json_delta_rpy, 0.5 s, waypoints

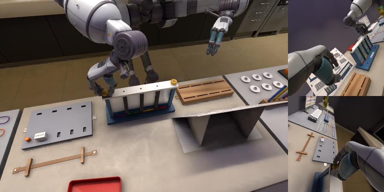R 703 -440 197, -1 -2 -100, -52 -85 2, 20, tips 21 36 153, 30 77 155, 6 77 154. L 682 124 244, 32 -32 -89, -62 64 -45, 31, tips 21 -32 153, 30 -83 155, 6 -84 155. Camera 1136 -459 669, -57 27 -78, 41 91 2

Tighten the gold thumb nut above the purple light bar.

{"right": {"position": {"x": 0.6, "y": 0.2, "z": 0.0}, "rotation": {"roll": -0.2, "pitch": 0.8, "yaw": -14.7}, "grip": 0.05, "thumb": {"thumb_x": 1.6, "thumb_y": 12.5, "thumb_z": -3.1}, "index": {"index_x": -0.9, "index_y": -8.9, "index_z": -2.4}, "middle": {"middle_x": 0.3, "middle_y": -5.6, "middle_z": -2.5}}, "left": {"position": {"x": -0.2, "y": -0.2, "z": 0.0}, "rotation": {"roll": -0.1, "pitch": 0.0, "yaw": 0.0}, "thumb": {"thumb_x": 0.2, "thumb_y": 0.1, "thumb_z": 0.0}, "index": {"index_x": 0.0, "index_y": -0.1, "index_z": 0.0}, "middle": {"middle_x": 0.0, "middle_y": 0.2, "middle_z": 0.0}}}
